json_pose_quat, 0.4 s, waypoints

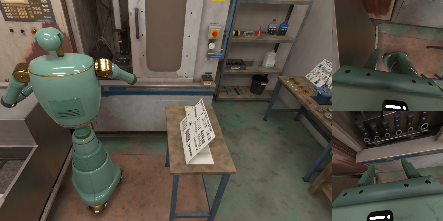R 486 -187 1114, 73 -4 -68, -10 -99 -5, 75. L 321 189 1036, 32 -10 -94, -31 -95 0, 46. Base. Camera -1281 -349 1991, 77 -20 -61, -22 -97 3
{"right": {"position": [0.486, -0.187, 1.114], "rotation": [0.002, -0.914, 0.054, -0.401], "gripper": 0.075}, "left": {"position": [0.321, 0.189, 1.036], "rotation": [0.026, 0.973, -0.156, 0.171], "gripper": 0.046}, "base": [0.000, 0.000, 0.000]}

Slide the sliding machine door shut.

{"right": {"position": [0.515, -0.314, 1.160], "rotation": [-0.008, -0.879, 0.120, -0.461]}}
